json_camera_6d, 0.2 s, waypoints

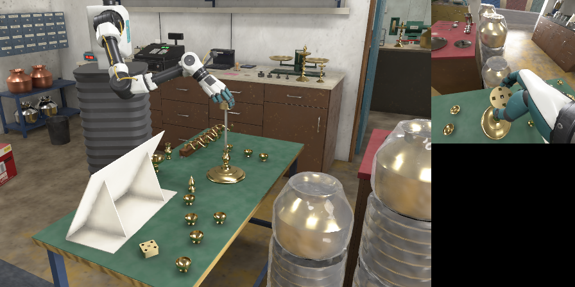R 45 -169 1525, 41 72 56, 54 31 -79, 52, tips 14 12 124, 24 78 125, 6 79 125, -10 43 55, -22 41 51. Base. Camera 740, -1 -93 -37
{"arm": {"position": [0.045, -0.169, 1.525], "rotation": [0.736, -0.627, 0.256, 0.537, 0.309, -0.785], "gripper": 0.052, "thumb": [0.014, 0.012, 0.124], "index": [0.024, 0.078, 0.125], "middle": [0.006, 0.079, 0.125], "ring": [-0.010, 0.043, 0.055], "little": [-0.022, 0.041, 0.051]}, "base": [0.000, 0.000, 0.000]}

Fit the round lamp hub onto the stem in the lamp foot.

{"arm": {"position": [0.045, -0.143, 1.534], "rotation": [0.736, -0.627, 0.256, 0.536, 0.309, -0.786], "gripper": 0.038, "thumb": [0.018, 0.036, 0.120], "index": [0.022, 0.067, 0.123], "middle": [0.006, 0.069, 0.123], "ring": [-0.010, 0.042, 0.056], "little": [-0.022, 0.041, 0.051]}, "base": [0.000, 0.000, 0.000]}
